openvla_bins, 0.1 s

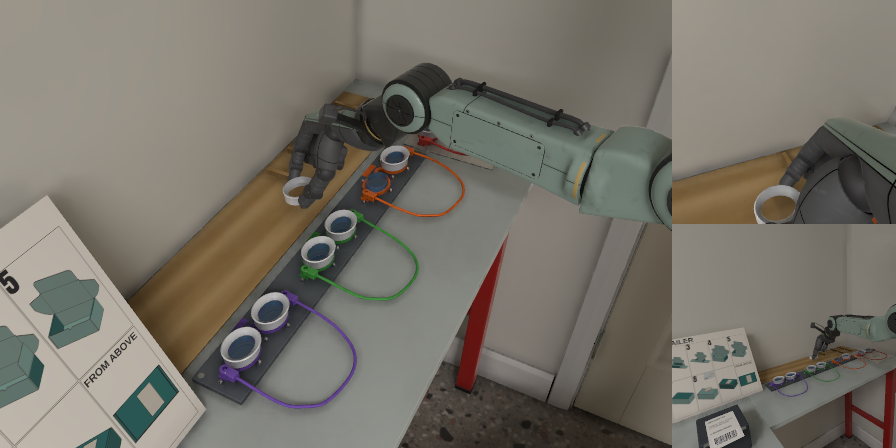R -52 -59 1010, -43 76 49, -31 -63 71, 25, tips 20 26 148, 20 85 150, 8 54 76, -13 52 68. Base. Camera 1428, 0 -75 -66

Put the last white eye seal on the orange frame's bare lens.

138 123 134 128 128 128 23 128 128 128 128 128 128 128 128 128 128 128 128 128 128 128
